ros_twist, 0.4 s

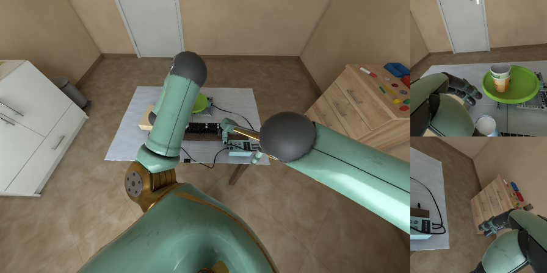R 322 64 1074, 0 0 -100, 100 0 0, 81, tips 13 -10 103, 18 89 104, 3 89 105. L 313 429 907, 55 -13 -83, -23 -97 0, 62, tips 13 -2 105, 18 -76 105, 3 -77 105. Camera 103 54 1381, 37 39 -85, 73 -69 0

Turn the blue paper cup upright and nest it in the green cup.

right_twist: {linear: {x: 0.000, y: 0.000, z: 0.000}, angular: {x: 0.00, y: 0.00, z: 0.00}}
right_gripper: {position: 0.081}
right_thumb: {thumb_x: 0.000, thumb_y: 0.000, thumb_z: 0.000}
right_index: {index_x: 0.000, index_y: 0.000, index_z: 0.000}
right_middle: {middle_x: 0.000, middle_y: 0.000, middle_z: 0.000}
left_twist: {linear: {x: -0.025, y: -0.023, z: -0.002}, angular: {x: 0.02, y: -0.01, z: -0.01}}
left_gripper: {position: 0.062}
left_thumb: {thumb_x: 0.000, thumb_y: 0.000, thumb_z: 0.000}
left_index: {index_x: 0.000, index_y: 0.000, index_z: 0.000}
left_middle: {middle_x: 0.000, middle_y: 0.000, middle_z: 0.000}
